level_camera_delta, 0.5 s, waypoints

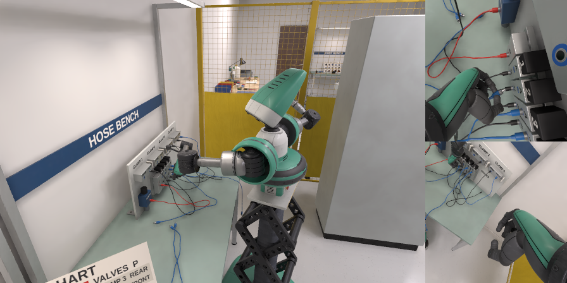R 280 503 1606, 0 100 0, -100 0 9, 11, tips 17 29 107, 18 65 108, 7 44 74, -10 41 66, -22 39 59. L -248 791 1290, -40 78 48, -2 -53 85, 0, tips 19 -36 105, 19 -56 108, 7 -45 62, -10 -43 56, -22 -42 51. Base. Camera 886, 0 40 92, 100 1 0

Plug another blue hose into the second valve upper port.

R500500500500500500499t500500500i500500500m500500500r500500499l500499499 L488502502497512503500t499493497i502509495m500500499r500499499l500499499 B500500500
